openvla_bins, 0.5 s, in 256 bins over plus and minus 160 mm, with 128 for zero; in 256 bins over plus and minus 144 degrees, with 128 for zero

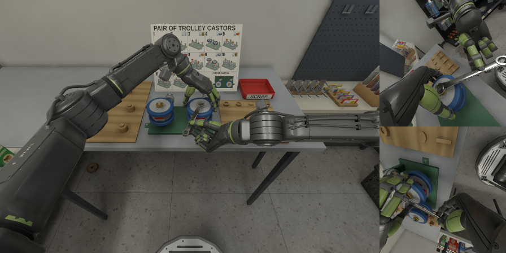R 9 -3 512, -87 -35 34, 3 66 75, 0, tips 15 39 124, 25 52 125, 6 53 125, -10 43 56, -22 42 51. L 37 -74 593, 1 67 74, -98 -13 13, 96, tips 15 9 124, 20 -104 125, 4 -104 126, -13 -99 121, -28 -99 105. Base. Head 0 48. Camera 494, 0 -67 -75

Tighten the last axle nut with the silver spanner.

119 126 130 128 132 132 0 128 128 128 128 128 128 128 128 128 128 128 128 128 128 128 128 128 128 128 128 128 255 128 129 129 129 127 129 128 128 127 128 128 128 128 128 128 128 128 128 128 128
